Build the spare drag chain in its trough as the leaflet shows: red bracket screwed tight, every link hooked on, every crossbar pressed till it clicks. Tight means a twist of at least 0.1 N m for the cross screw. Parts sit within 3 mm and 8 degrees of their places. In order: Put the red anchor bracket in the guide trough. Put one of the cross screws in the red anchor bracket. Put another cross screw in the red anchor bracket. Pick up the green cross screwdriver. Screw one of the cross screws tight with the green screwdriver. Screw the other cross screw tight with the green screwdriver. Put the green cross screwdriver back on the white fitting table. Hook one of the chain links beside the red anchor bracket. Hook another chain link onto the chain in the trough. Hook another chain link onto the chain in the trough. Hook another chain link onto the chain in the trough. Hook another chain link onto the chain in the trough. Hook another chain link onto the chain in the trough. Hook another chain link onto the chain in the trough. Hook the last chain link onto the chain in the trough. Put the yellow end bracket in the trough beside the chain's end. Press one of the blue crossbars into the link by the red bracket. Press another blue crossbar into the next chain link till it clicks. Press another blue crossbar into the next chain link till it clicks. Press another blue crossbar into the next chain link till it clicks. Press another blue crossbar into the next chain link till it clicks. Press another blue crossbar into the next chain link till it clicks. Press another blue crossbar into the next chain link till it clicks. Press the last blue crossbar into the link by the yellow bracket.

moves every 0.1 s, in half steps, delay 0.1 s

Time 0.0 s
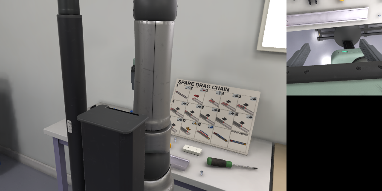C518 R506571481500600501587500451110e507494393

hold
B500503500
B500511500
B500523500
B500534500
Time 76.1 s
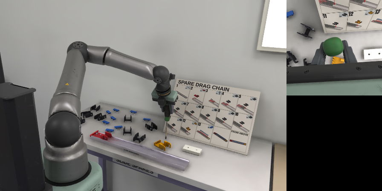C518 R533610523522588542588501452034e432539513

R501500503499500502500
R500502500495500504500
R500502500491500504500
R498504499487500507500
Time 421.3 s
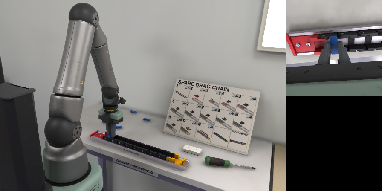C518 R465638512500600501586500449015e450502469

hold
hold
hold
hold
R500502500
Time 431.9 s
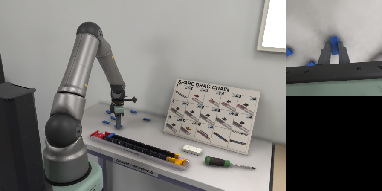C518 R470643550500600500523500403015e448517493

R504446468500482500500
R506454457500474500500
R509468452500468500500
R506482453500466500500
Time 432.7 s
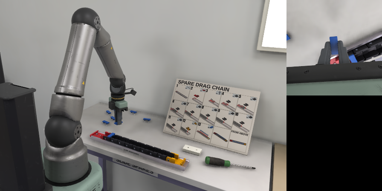C518 R472631530501600501562500422015e450505475

R503498446499466502500
R505500446500466500500
R507502442500468500500
R510508437500472500500
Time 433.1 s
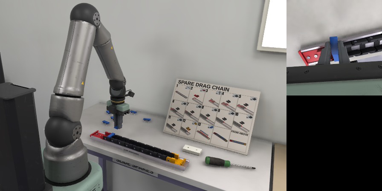C518 R473631518500600501580501440015e452502467

R510514437498478499500
R507514456498488499500
R502512480
R499512493
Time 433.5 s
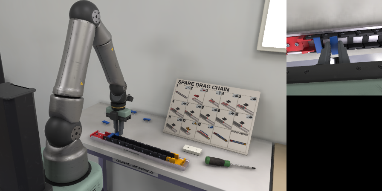C518 R475634508500600500586500449015e453501463

R499508497
R499504497
R499504497
R499502497
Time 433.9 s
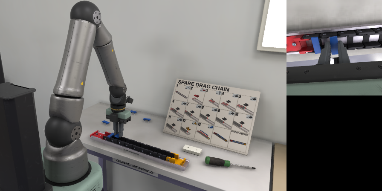C518 R474636508500600500586500449015e453501464

hold
hold
hold
hold
R499502502
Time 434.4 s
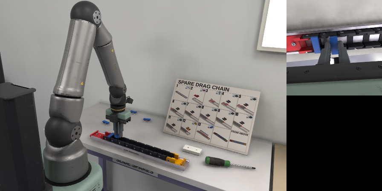C518 R474636507500600500586500449015e453501464

hold
R500502500
R500504500
R500506500
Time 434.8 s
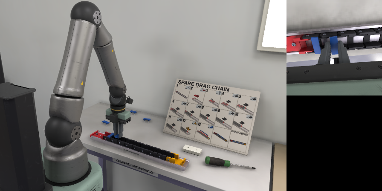C518 R474636508500600500586500449015e453501465

hold
R500504500
R499506502
R499506502
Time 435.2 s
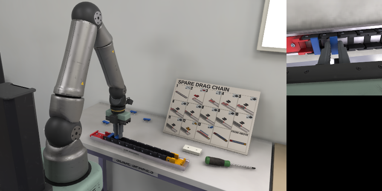C518 R474637508500600500586500449015e454502466

R500506500
R500506500502500501500
R500506500
R500506500
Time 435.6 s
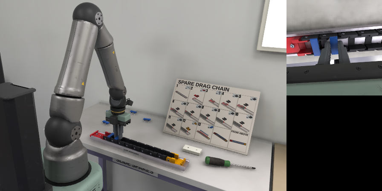C518 R474638507500600501586500449015e454502466

R499508502
R499510502
R499512502
hold
R499514502
hold
R499516502
R499518502
R501520503
R501522503
R501500503
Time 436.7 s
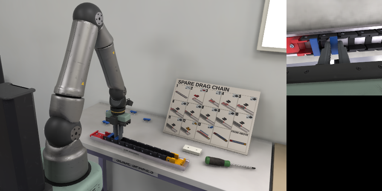C518 R474638507500600501586500449015e455502467

hold
hold
hold
hold
hold
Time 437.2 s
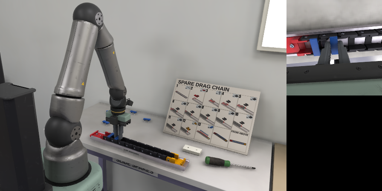C518 R474638507500600500586500449015e454502466

R501502503500500500514
R499502502500500500511
R499502502
hold
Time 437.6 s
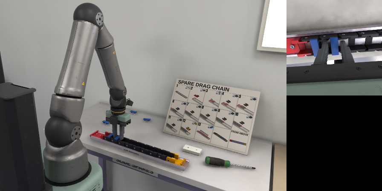C518 R474639508500600500586500449026e454502467

hold
hold
R499488502
R496476507
R488466525
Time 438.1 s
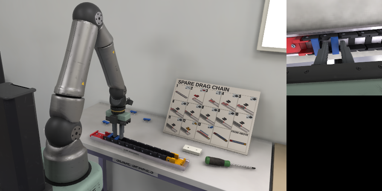C518 R474636508500600500586500449026e453501465

R480464544500496500500
R477472553500482500500
R478484552500470500500
R481492549500466500500
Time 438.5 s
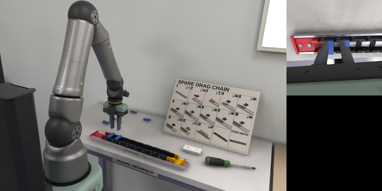C518 R469630519500600500592500460026e451501466

R483494546500466500504
R483496543500464500500
R485496540502464501500
R485498535502464501500
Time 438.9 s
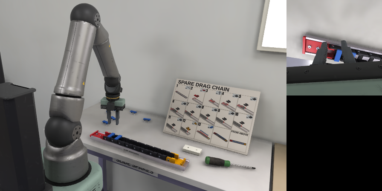C518 R465629529500600500599501487030e452503470

R488498534500466500500
R486498533500466500500
R487500532500464500500
R487500532500464500500
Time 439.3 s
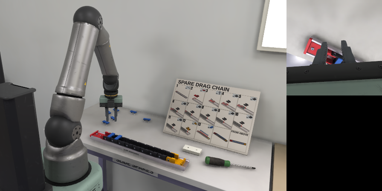C518 R462628537500600500598500517030e453505474

R489502533500466500505
R489502533500466500500
R489502533500464500500
R487502536502464501500
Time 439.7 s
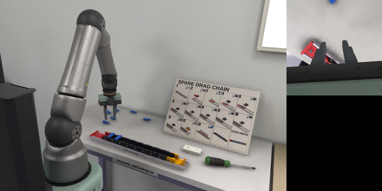C518 R460629544499600500590501543035e455508478

R486502538502464501500
R485502540500466500500
R484504541501466498503
R481506542501464498500
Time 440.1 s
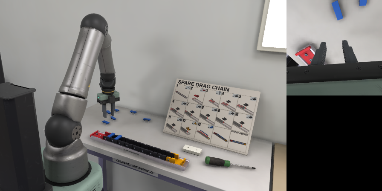C518 R457629552500600500577500563038e456512484

R480508544500466500496
R479514550500472500500
R480520551500480500500
R485518535
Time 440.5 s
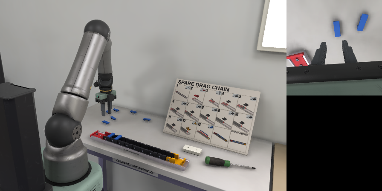C518 R452632563500600500562501579034e457518492

R492512514502498501500
R496508503
R499506502
R499504502
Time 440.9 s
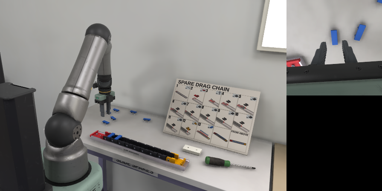C518 R451635565499600500561500579034e457520494

R499502502
hold
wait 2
R500508500500500500497
R500516500500500500492
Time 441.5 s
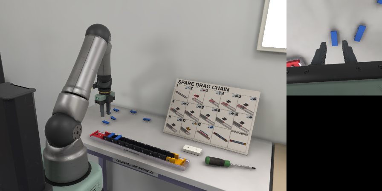C518 R451635565499600500561500579033e457520495

R503524499
R504532497
R504534497
R503532499
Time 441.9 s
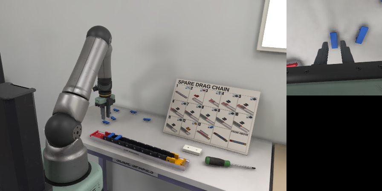C518 R451641565499600500561500579026e458523497

R502524501
R499514502
R500506500
R500504500
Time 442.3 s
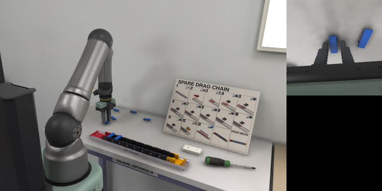C518 R452645565499600500561500579026e458525499

R500504500
R498502499
hold
hold
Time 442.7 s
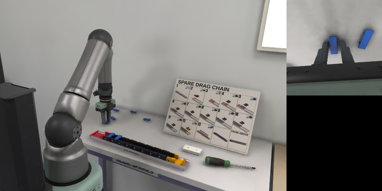C518 R451646565499600500561500579026e458525499

R500500500500500500474
hold
hold
hold
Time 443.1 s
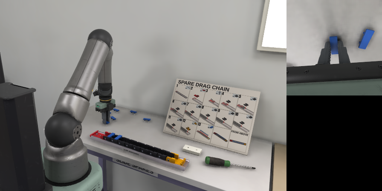C518 R451646565499600500561500579015e458525499

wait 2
R501490498
R504478493
R512462479500504500500
R519452467500510500500
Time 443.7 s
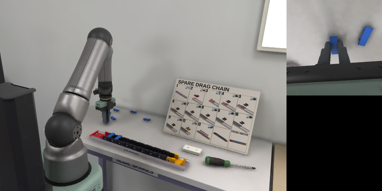C518 R453641563499600500562500578015e458522496

R524458454500520500500
R527470448498530499500
R528478449497536501500
R526482455499536502500
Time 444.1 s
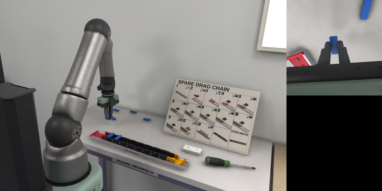C518 R459633551499600500579500561015e458514486

R524488458500534500500
R521490459500534500500
R521492459500536500500
R520494461498536499500
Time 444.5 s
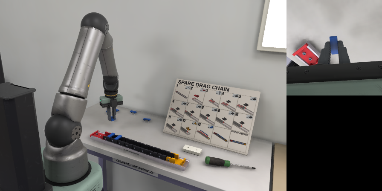C518 R463631543499600501591500541015e456509479

R519496462498534499500
R519498462500534500500
R520498461500536500500
R519500462500536500500
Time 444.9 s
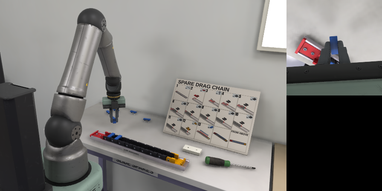C518 R467631534500600501599500514015e455506474

R521500463500536500500
R522500462499534502500
R523500460499534502500
R523500460498534499500
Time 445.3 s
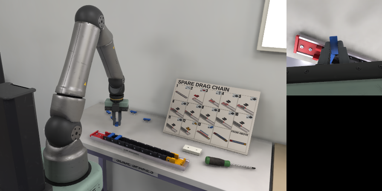C518 R472631526499600501599501487015e455504470

R520502456498536499500
R519502453500536500500
R525504448500534500500
R530506443500532500500
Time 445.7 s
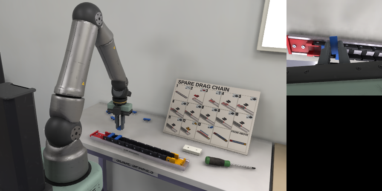C518 R477631515500600501592501461015e454501465

R529512441500524500500
R527516444500514500500
R516514463
R507510483498502499500
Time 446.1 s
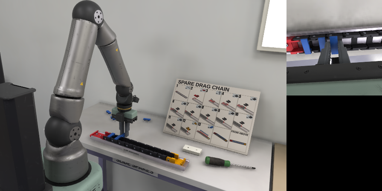C518 R482634504500600501586501450015e456501461

R506508494
R505508496
hold
R501502498
